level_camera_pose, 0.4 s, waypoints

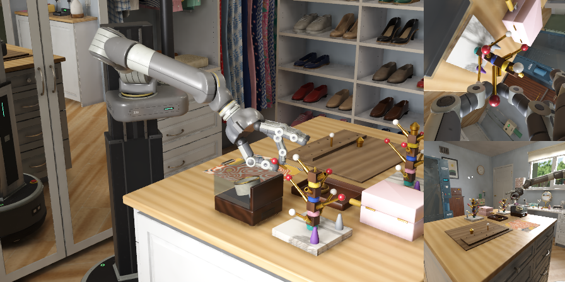R 167 606 1498, 66 68 -32, 70 -71 -6, 3, tips 0 -14 176, 30 98 175, 0 12 178, -30 98 176. Base. Camera 823, -1 34 94, 100 2 0
R542651625566568468570429494003t500500500i500500500m500500500r500500500 B500500500

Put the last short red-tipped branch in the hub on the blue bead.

R548654606566568467570429494000t500506498m500490496
